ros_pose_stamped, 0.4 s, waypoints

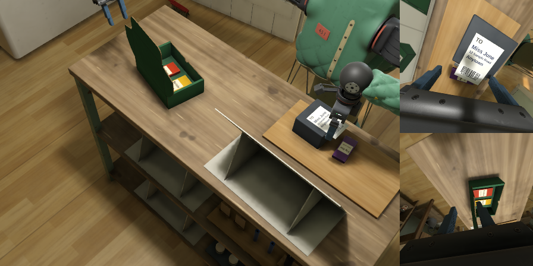R 768 -498 225, 3 34 -94, -100 9 0, 45. L 523 262 124, 1 -1 -100, -96 -27 0, 109. Camera 1406 545 1218, -41 -41 -81, -71 70 1
right_pose: {position: {x: 0.7679, y: -0.4977, z: 0.2248}, orientation: {x: -0.664, y: 0.728, z: 0.117, w: 0.128}}
right_gripper: {position: 0.0453}
left_pose: {position: {x: 0.5226, y: 0.2615, z: 0.1238}, orientation: {x: 0.797, y: -0.604, z: 0.004, w: 0.000}}
left_gripper: {position: 0.1090}

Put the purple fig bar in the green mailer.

right_pose: {position: {x: 0.7684, y: -0.4966, z: 0.2247}, orientation: {x: -0.664, y: 0.727, z: 0.115, w: 0.128}}
left_pose: {position: {x: 0.5052, y: 0.3160, z: 0.0659}, orientation: {x: 0.759, y: -0.651, z: -0.002, w: 0.001}}
